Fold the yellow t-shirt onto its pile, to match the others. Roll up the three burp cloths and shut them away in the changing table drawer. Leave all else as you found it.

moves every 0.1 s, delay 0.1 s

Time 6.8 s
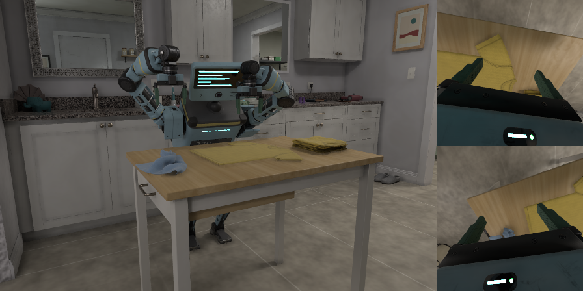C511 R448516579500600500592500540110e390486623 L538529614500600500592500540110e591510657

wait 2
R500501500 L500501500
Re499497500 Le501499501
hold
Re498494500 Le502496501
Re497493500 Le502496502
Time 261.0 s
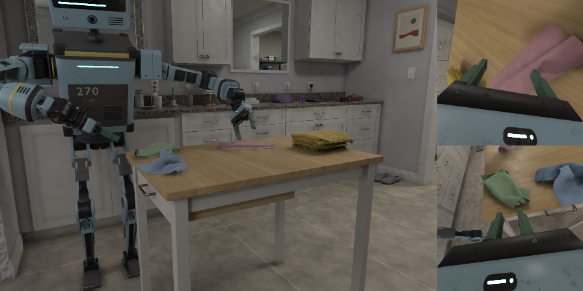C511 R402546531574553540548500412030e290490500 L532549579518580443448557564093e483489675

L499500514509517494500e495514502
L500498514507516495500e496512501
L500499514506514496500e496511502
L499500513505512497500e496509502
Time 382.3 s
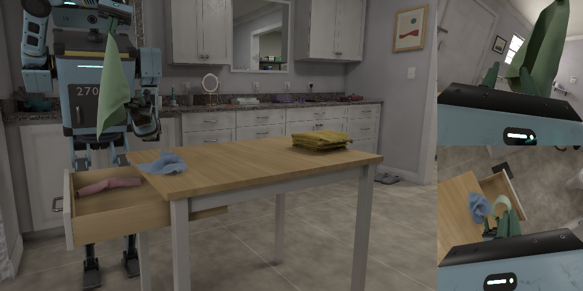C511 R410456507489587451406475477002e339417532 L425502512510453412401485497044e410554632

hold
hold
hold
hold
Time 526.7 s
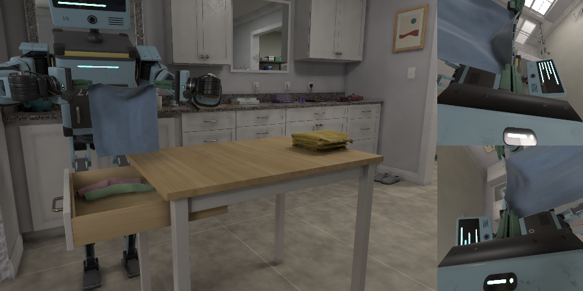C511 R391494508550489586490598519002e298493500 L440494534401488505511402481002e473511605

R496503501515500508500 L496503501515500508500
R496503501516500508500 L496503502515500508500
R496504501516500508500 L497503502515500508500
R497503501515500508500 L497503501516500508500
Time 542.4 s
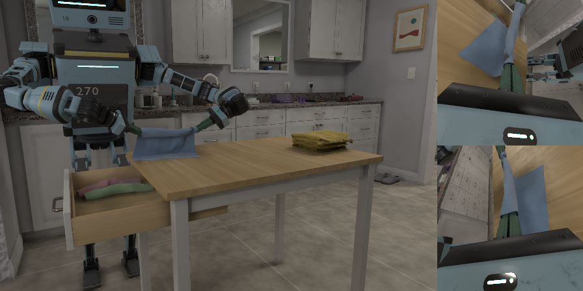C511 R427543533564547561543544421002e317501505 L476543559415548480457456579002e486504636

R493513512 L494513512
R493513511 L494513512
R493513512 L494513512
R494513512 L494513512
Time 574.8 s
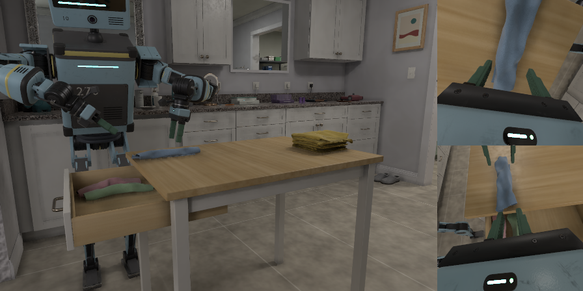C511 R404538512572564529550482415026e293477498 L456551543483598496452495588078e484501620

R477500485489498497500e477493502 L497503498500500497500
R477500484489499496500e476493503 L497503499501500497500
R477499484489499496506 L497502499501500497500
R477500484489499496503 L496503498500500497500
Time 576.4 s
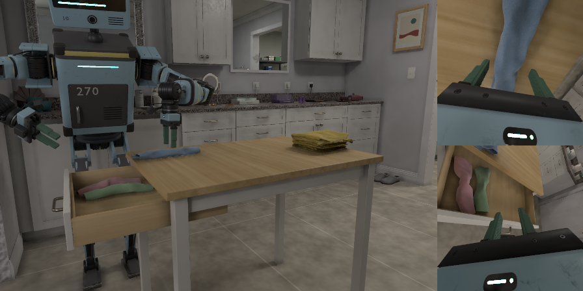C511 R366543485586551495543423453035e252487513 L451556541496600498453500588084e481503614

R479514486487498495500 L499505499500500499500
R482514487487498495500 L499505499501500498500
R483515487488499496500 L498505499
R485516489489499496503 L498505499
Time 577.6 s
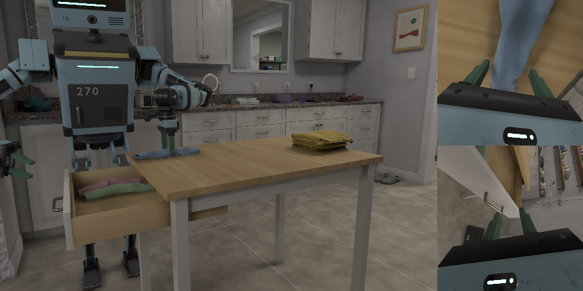C511 R352564473594530481529404495043e249520534 L450562540500600500453500588084e479506612

R498522497493499498497 L500503500
R498521497494499498500e516525514 L499504500
R498521497495500498500e516522513 L499504500500500500496
R498520498495500498500 L500504499500500500495
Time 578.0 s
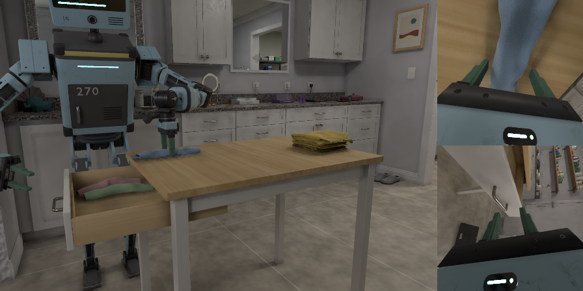C511 R351574472595525480526404504040e256530539 L449564540500600500453500588083e479507612

R499517498495499498500 L500504499
R500515497495499498500 L499503500
R500512497496500499500 L500502500
R499510498497500499505 L500502500
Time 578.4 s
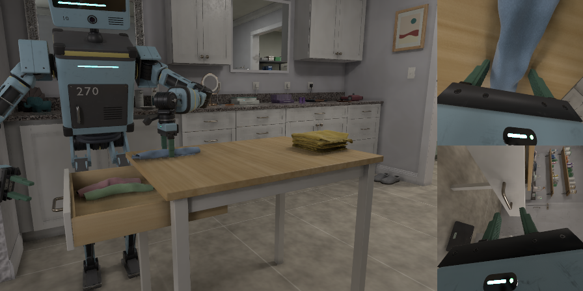C511 R351580471596521479523403511040e262535542 L449565540500600500453500588082e478508612

hold
R500501500499500500497
hold
hold
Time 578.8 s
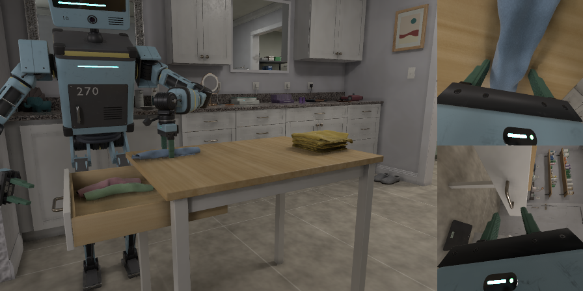C511 R350582471596520479523403513042e263536542 L449566540500600500453500588082e478508612

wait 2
L500500500500500500497
L500500500500500500508
L500500500500500500508
L500500500500500500508
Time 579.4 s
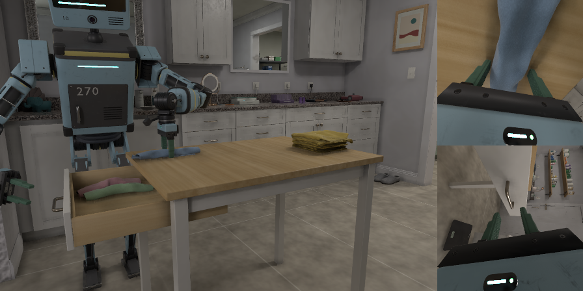C511 R350582471596520479523403513042e263536542 L449566540500600500453500588080e478508612

L500500500500500500508
L500500500500500500497
hold
L500500500500500500497
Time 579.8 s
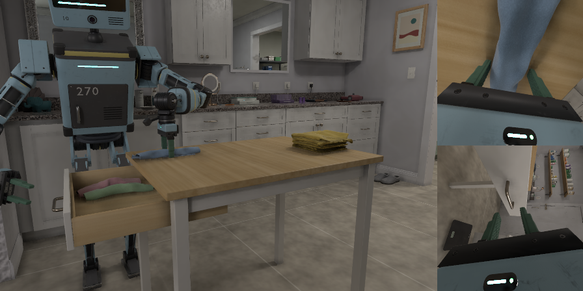C511 R350582471596520479523403513042e263536542 L449566540500600500453500588074e478508612

hold
L500500500500500500497
hold
L500500500500500500497
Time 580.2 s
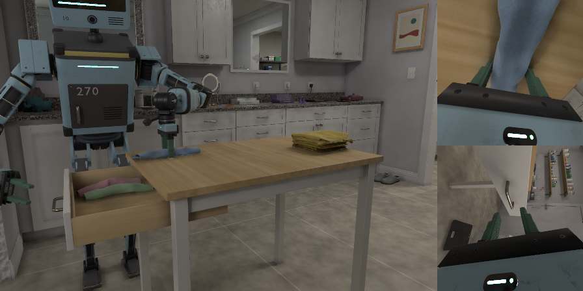C511 R350582471596520479523403513042e263536542 L449566540500600500453500588068e478508612

hold
L500500500500500500497
hold
L500500500500500500497
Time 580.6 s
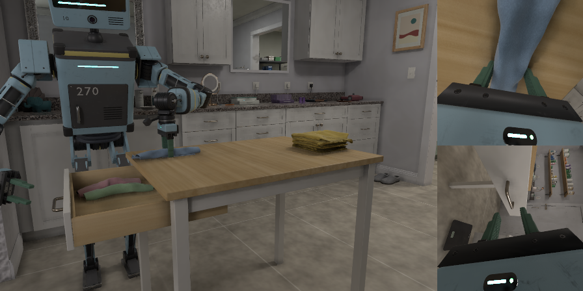C511 R350582471596520479523403513042e263536542 L449566540500600500453500588062e478508612

hold
L500500500500500500497
hold
L500500500500500500497
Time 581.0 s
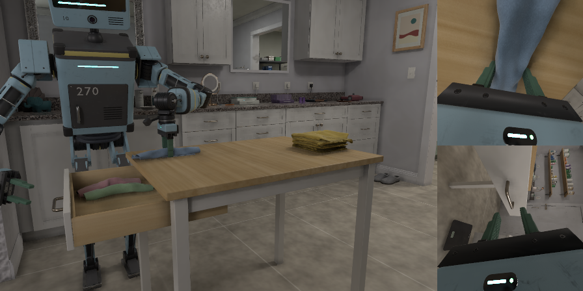C511 R350582471596520479523403513042e263536542 L449566540500600500453500588057e478508612

hold
L500500500500500500497
hold
L500500500500500500497
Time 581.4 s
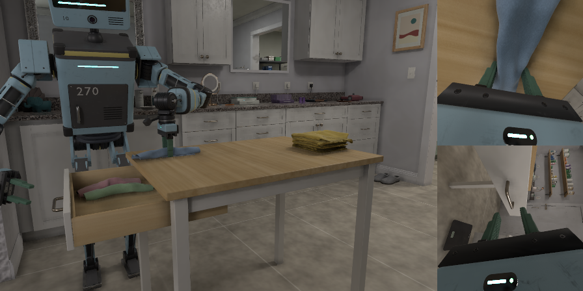C511 R350582471596520479523403513042e263536542 L449566540500600500453500588051e478508612

hold
L500500500500500500497
hold
hold
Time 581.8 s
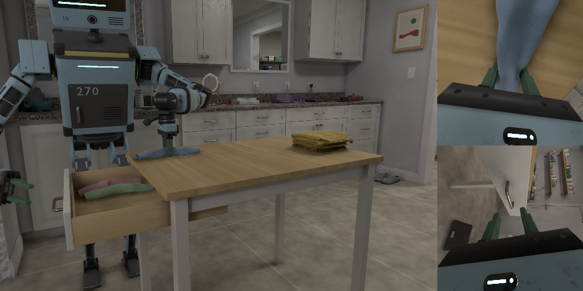C511 R350582471596520479523403513042e263536542 L449566540500600500453500588045e478508612

L500500500500500500497
hold
L500500500500500500497
hold
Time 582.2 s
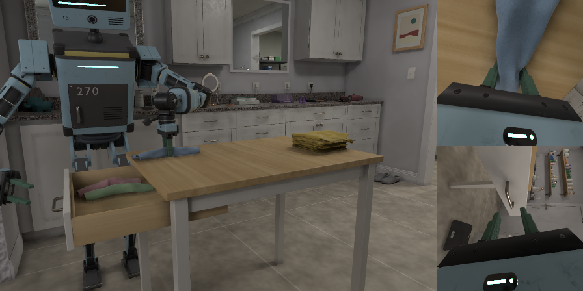C511 R350582471596520479523403513042e263536542 L449566540500600500453500588039e478508612

L500500500500500500497
hold
L500500500500500500497
hold
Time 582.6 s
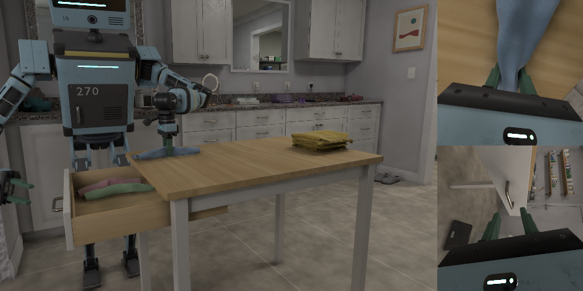C511 R350582471596520479523403513042e263536542 L449566540500600500453500588033e478508612

L500500500500500500497
hold
L500500500500500500497
hold
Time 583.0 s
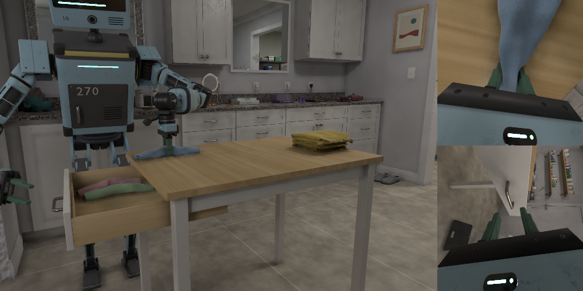C511 R350582471596520479523403513042e263536542 L449566540500600500453500588027e478508612

L500500500500500500497
hold
L500500500500500500497
hold
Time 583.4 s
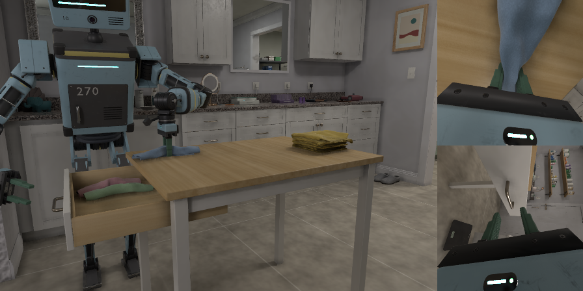C511 R350582471596520479523403513042e263536542 L449566540500600500453500588021e478508612

L500500500500500500497
hold
hold
hold
L500500500500500500497
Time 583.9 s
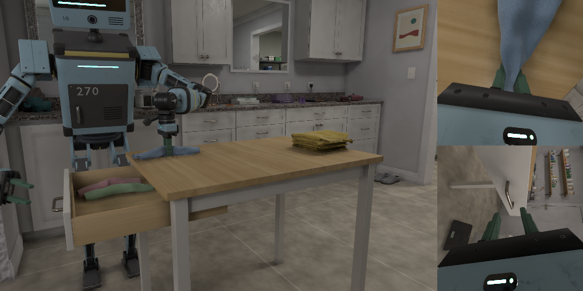C511 R350582471596520479523403513042e263536542 L449566540500600500453500588019e478508612

L500500500500500500496
hold
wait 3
L500497500
L500493500
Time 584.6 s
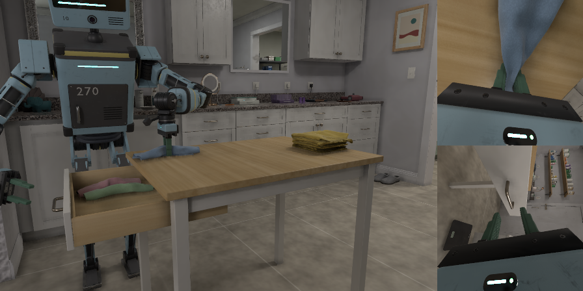C511 R350582471596520479523403513042e263536542 L449565540500600500453500588016e478508612

L500490500e503493499
L500489500500500500497
L499487499500500500496
L499487499500500500497
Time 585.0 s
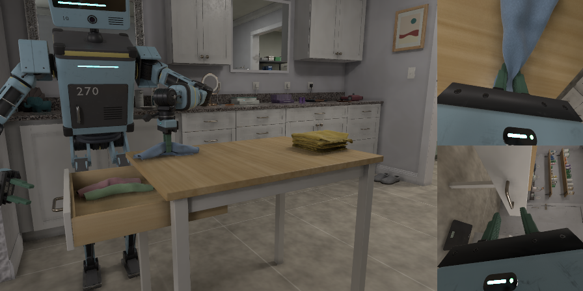C511 R350582471596520479523403513042e263536542 L449560540500600500453500588012e479505611

L499486499
L499485499500500500497
L499485498
L499487498
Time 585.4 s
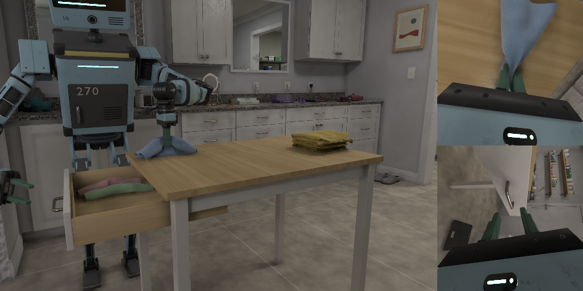C511 R350582471596520479523403513042e263536542 L449554539500600500453500588006e480503610

L499487498
L498486497
L496486495
L495485494
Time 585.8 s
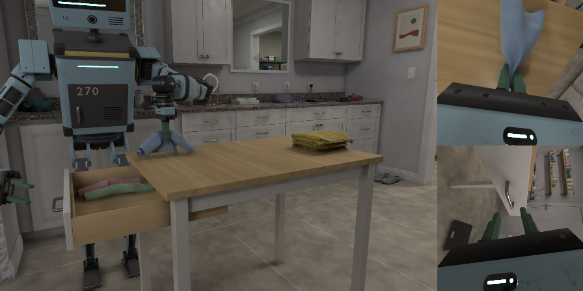C511 R350582471596520479523403513042e263536542 L448548538500600500453500588006e480501608

L495484492499500499500
L494484491498500499500
L492486490
L492486489499500499500e497492488
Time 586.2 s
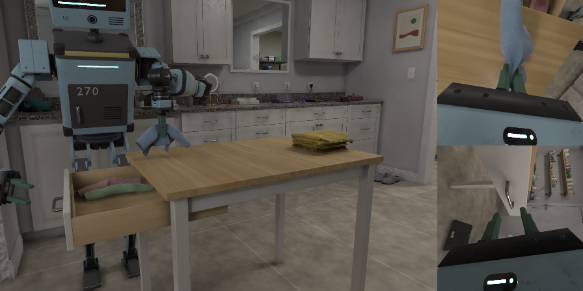C511 R350582471596520479523403513042e263536542 L445541534501600498453502588006e478499603

L491487488498500499500e496492487
L491489488498500499500e494494488
R500500500 L491491487498500499500
L491493487
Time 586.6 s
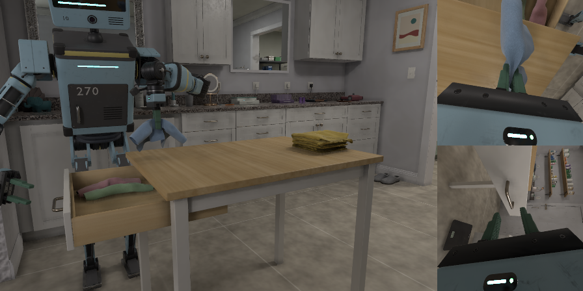C511 R350582471596520479523403513042e263536542 L441536529503600495453506588006e476496598

L490496487499500499500
L489497486498500499500
L487498485498500499500
L486498483498500499500
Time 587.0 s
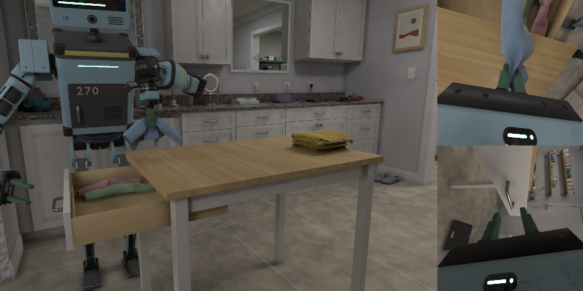C511 R350582471596520479523403513042e263536542 L436535522504600493453508588006e472495592

L485498481498500499500
L483498480498500499500
L483498480498500499500
L483498480498500499500
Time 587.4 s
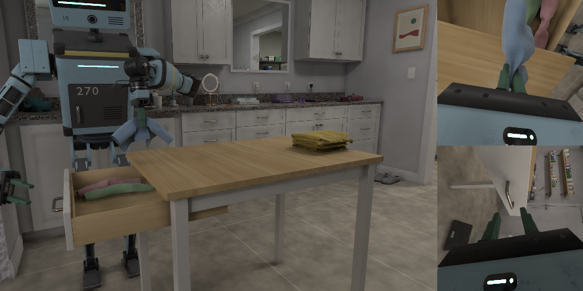C511 R350582471596520479523404513042e263536542 L429534514506599491453511587006e465495584

L484498480498500499500e485494483
L484499480498500500500
L486499481498500500500
L486499482498500499500
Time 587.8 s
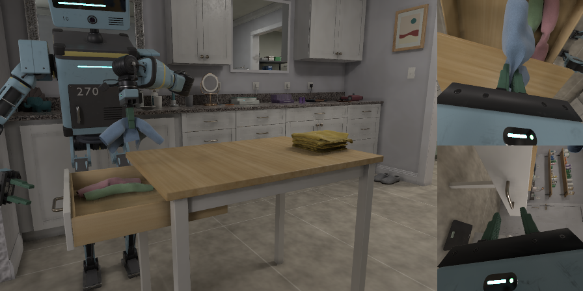C511 R350582471596520479523403513042e263536542 L423533505506599488453513587006e458493577

L487501483498500499500
L488502483498500499500
L488504483
L487506483498500499500
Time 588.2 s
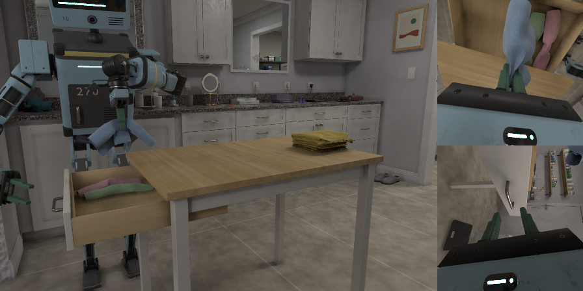C511 R350582471596520479523404513042e263536542 L417534497508599486453516587006e451492571

L488507483
L489508483498500499500
L489508484
L489508485
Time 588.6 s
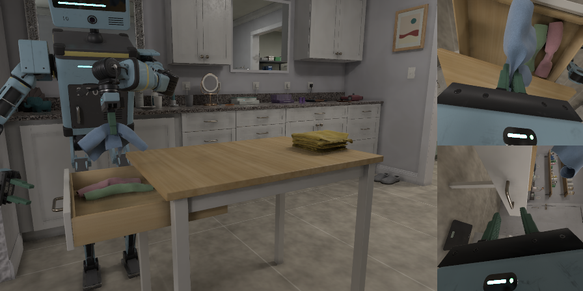C511 R350582471596520479523404513042e263536542 L412538490509598484453518586006e442492567

L490508486498500499500
L492507488
L494506491
L495504493499500500500
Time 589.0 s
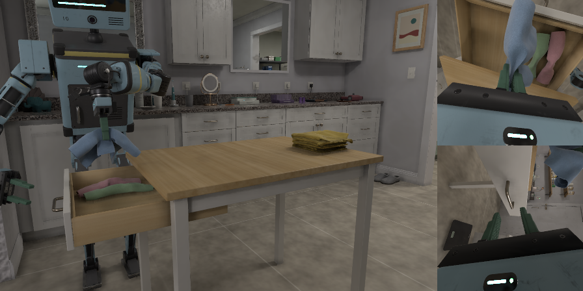C511 R350582471596520479523403513042e263536542 L408541484510598483453520586006e435492564

L497502496
Le500496499
hold
L500499500
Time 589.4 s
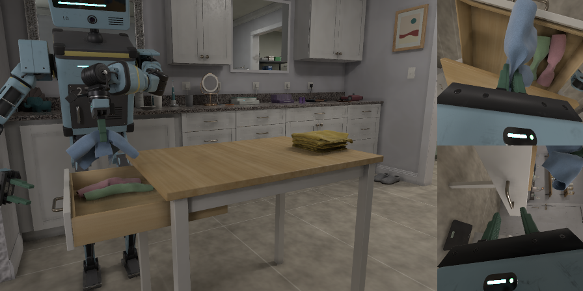C511 R350582471596520479523403513042e263536542 L408541484510598482453521586006e435491564

hold
hold
hold
hold
